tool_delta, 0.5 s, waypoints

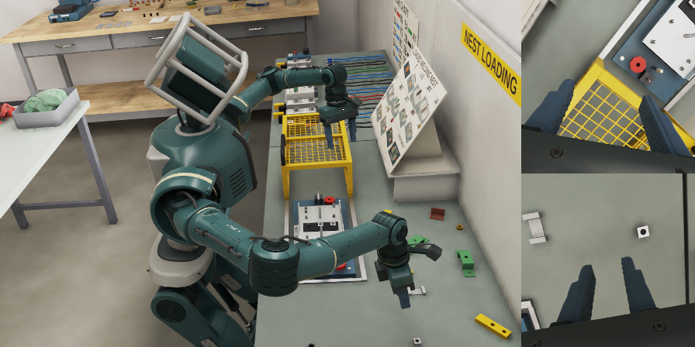R 235 889 844, 18 98 0, 1 0 -100, 29. L 173 773 1399, 7 98 -16, -92 0 -39, 70. Base. Camera 986, -6 52 85, 99 11 0

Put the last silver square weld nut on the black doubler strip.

R510556551500495499500 L500499501501500500500 B499500500
